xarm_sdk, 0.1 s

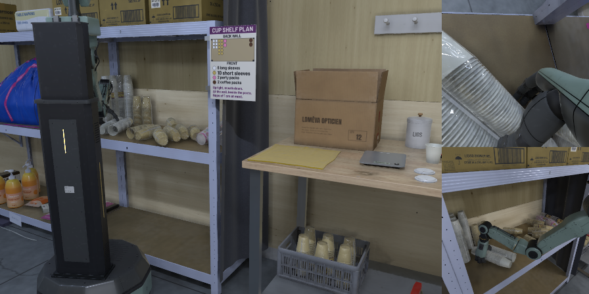R 705 140 881, 28 -47 -84, -4 86 -50, 78, tips 19 8 149, 27 105 150, 5 104 150, -16 105 145. Base. Camera -1814 -900 1326, 97 11 -23, 11 -99 -1
arm.set_servo_cartesian([704.6, 140.4, 881.4, -149.1, 12.9, -169.6])
arm.set_gripper_position(574)
arm.move_thumb(19.3, 7.6, 148.9)
arm.move_index(27.2, 104.8, 150.5)
arm.move_middle(4.8, 104.1, 150.0)
arm.move_ring(-16.4, 105.0, 145.1)
base.move(0.0, 0.0, 0.0)

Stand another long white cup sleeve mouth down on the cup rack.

arm.set_servo_cartesian([704.7, 139.3, 878.1, -149.6, 13.0, -169.7])
arm.set_gripper_position(576)
arm.move_thumb(19.6, 7.3, 149.2)
arm.move_index(27.2, 104.7, 150.5)
arm.move_middle(4.9, 104.4, 150.0)
arm.move_ring(-16.4, 105.2, 145.1)
